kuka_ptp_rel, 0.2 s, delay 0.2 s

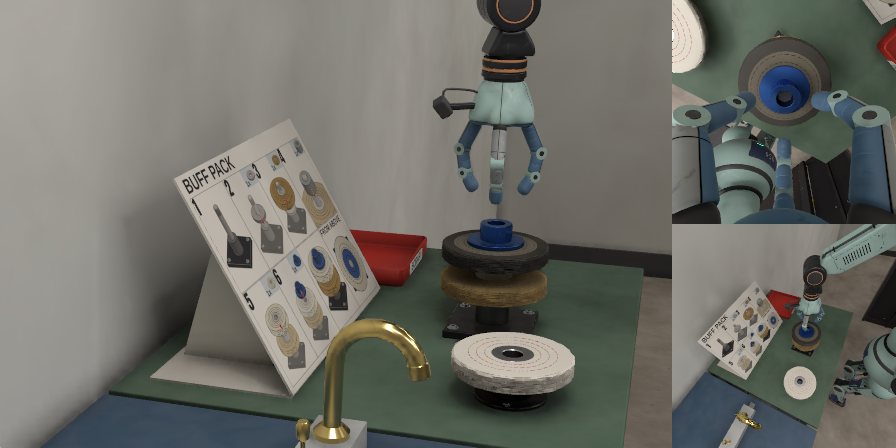R joints -31 9 109 -5 56 105, 366 212 210, 1 0 -100, 30 -95 0, 65, tips 0 -41 147, 35 20 147, -35 20 147. Torso joints 284. Base. Camera -141 1644 580, 45 -85 -27, -88 -47 1

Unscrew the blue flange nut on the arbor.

PTP_REL {A1 0.13, A2 0.89, A3 0.64, A4 -0.08, A5 -1.38, A6 7.57}
GRIP(65.9)
